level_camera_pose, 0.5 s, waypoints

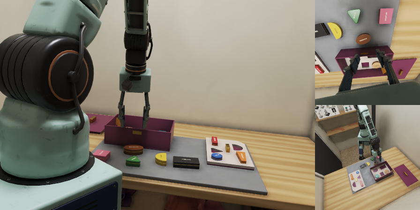R -61 282 907, -1 97 24, -100 1 -5, 60. Camera 397, 2 24 97, 100 -7 0
R485570477499597524400501495060

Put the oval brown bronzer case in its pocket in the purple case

R486580468498598521401500488060
